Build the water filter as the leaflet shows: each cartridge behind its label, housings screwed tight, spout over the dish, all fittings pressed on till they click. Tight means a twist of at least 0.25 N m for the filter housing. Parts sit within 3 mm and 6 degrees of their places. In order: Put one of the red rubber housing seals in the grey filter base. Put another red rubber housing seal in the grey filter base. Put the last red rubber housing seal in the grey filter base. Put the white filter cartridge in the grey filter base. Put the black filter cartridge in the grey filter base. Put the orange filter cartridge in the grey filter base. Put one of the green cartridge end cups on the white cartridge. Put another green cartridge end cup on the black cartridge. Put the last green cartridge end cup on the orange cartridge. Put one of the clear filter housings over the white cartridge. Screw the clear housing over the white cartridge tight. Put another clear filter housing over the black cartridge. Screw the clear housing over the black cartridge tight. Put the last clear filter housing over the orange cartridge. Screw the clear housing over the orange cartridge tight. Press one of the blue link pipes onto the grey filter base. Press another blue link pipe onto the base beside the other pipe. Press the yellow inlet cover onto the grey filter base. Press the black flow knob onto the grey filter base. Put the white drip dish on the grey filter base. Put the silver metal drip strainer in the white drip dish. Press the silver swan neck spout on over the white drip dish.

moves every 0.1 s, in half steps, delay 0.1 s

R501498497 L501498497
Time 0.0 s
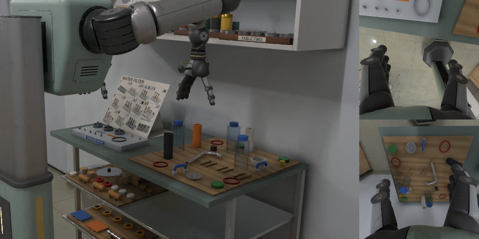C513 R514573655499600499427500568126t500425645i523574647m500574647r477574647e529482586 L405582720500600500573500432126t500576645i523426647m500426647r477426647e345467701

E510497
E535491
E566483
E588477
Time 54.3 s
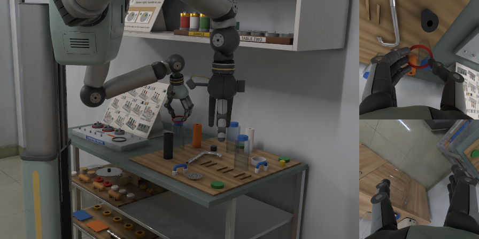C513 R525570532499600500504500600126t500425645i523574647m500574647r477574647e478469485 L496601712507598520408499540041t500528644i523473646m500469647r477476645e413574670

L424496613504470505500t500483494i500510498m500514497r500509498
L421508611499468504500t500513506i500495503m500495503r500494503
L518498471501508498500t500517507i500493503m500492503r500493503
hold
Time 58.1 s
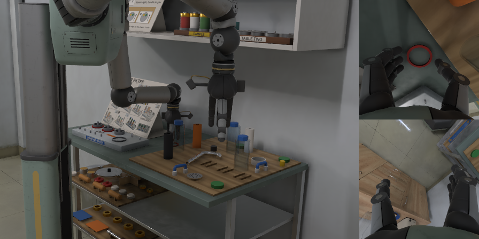C513 R525570532499600500504500600126t500425645i523574647m500574647r477574647e478469485 L491642754500600501495501400069t500544645i523457646m500457647r477457647e441576680

L498510499
L498510499
L498510499
L497506500
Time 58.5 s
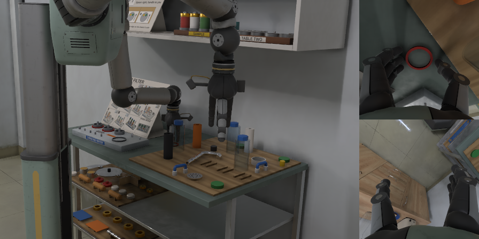C513 R525570533499600500504500600126t500425645i523574647m500574647r477574647e478469485 L491645754500600501495501400069t500544645i523457646m500457647r477457647e442576680

L497498500
hold
L500500500
hold
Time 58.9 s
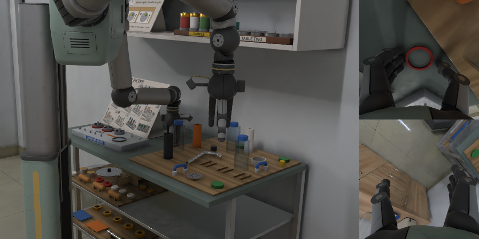C513 R525570532499600500504500600126t500425645i523574647m500574647r477574647e478469485 L491645754500600501495501400069t500544645i523457646m500457647r477457647e442576680

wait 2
L497498500t500498500i500502500m500501500r500501500
L497496500t500495500i500505500m500505500r500505500
Lt500491500i500508500m500508500r500508500
Lt500489500i500511500m500511500r500511500
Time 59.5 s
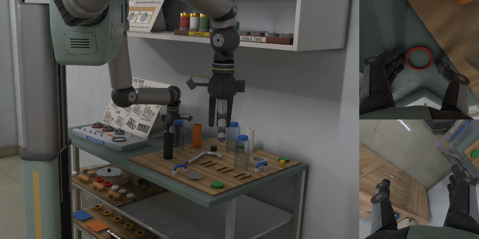C513 R525570533499600500504500600126t500425645i523574647m500574647r477574647e478469485 L491645754500600501495501400067t500543645i523459646m500458647r477458647e442576680

Lt500488500i500512500m500512500r500512500
Lt500495500i500503500m500503500r500504500
Lt500496499m500501499r500500499
Lt500492498i500502499m500505499r500503499
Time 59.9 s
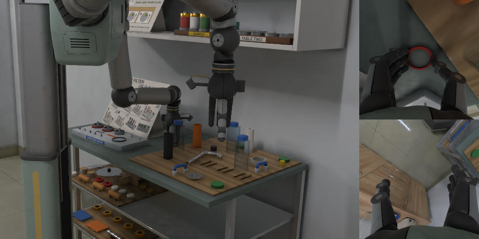C513 R525570532499600500504500600126t500425645i523574647m500574647r477574647e478469485 L491644754501600501495501400049t500534645i523470647m500467647r477470647e441576680

Li500504499m500506499
Lt500492499r500504500
Lt500493499i500504500m500506500r500504500
Lt500493499i500503500
Lt500492499i500503500m500507499
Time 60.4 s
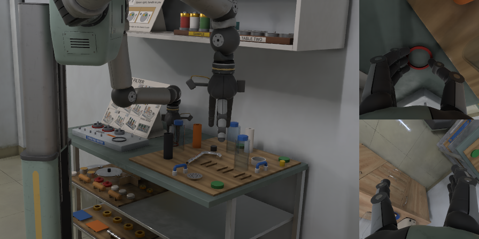C513 R525570532499600500504500600126t500425645i523574647m500574647r477574647e478469485 L491644754501600501495501400042t500528644i523474646m500469647r477474646e441576680

Lt500492498r500502500
Lt500491498i500503500m500508499
Lt500490497i500503499r500502499
Lt500489497m500509498
Lt500488497i500504499r500503499
Lm500510498
Lt500487496i500505499r500504499
hold
Lt500485496i500506499m500511498r500505499
Lt500484495m500512498
Lt500483495r500506499
Lt500482494i500507498
hold
Lt500481493i500508498m500514497r500507498
L497500500
L497488500t500479493i500509498r500508498
L493472503500498500500
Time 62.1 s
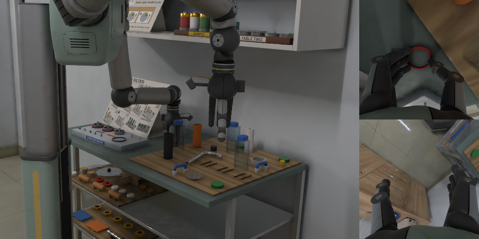C513 R525570532499600500504500600126t500425645i523574647m500574647r477574647e478469485 L491644754500600501494501400042t500528644i523474646m500468647r477474646e441576680

L477460505498494499500
L454454506494490498500
L425450508491484499500
L403448512491480499500
